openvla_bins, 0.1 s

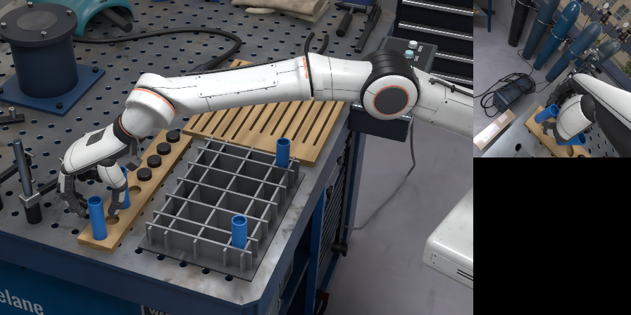R -279 100 1510, 1 77 64, -99 -9 12, 41, tips 21 35 176, 33 98 178, 9 98 178, -14 57 94, -30 55 85. Base. Camera 1129, 0 -77 -63

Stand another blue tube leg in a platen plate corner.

128 128 128 128 128 128 69 128 130 128 128 126 128 128 126 128 128 128 128 128 128 128 128 128 128
